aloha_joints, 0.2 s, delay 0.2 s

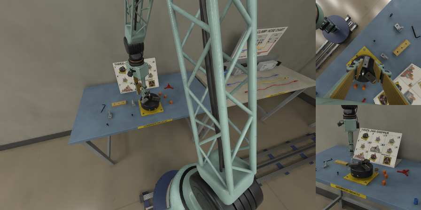R joints -13 28 115 0 36 66, 679 155 207, 1 0 -100, 79 61 1, 44. Torso joints 167. Camera 55 189 745, 65 -17 -74, -26 -97 0
[-0.235, 0.496, 2.007, -0.003, 0.631, 1.152, 0.25, 0.167]

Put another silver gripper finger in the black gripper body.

[-0.359, 0.543, 1.951, -0.002, 0.644, 0.982, 0.25, 0.167]
